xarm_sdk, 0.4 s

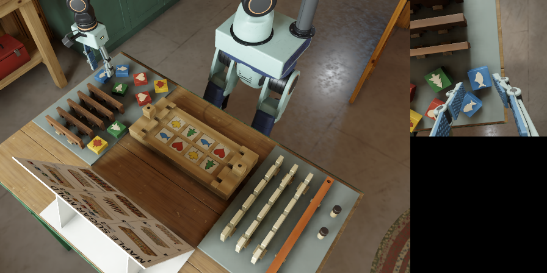R 404 -380 64, 0 2 -100, 14 -99 -2, 60. Base. Camera 935 483 999, -46 -34 -82, -61 79 1
arm.set_servo_cartesian([404.3, -380.4, 64.1, -179.0, 0.0, 7.8])
arm.set_gripper_position(371)
base.move(0.0, 0.0, 0.0)

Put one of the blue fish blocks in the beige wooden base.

arm.set_servo_cartesian([404.8, -382.7, 40.8, -179.7, 0.2, 8.3])
